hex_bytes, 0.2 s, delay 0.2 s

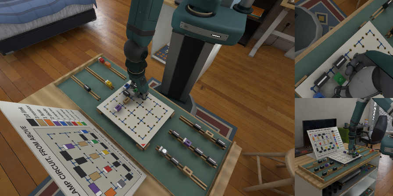R -39 515 404, -49 80 35, 65 60 -46, 17, tips 16 42 124, 23 72 99, 5 75 105. Base. Camera 599, 4 83 56, 100 -5 0

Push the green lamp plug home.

8208527B6800800800D2F800800800800800800800800800800800800
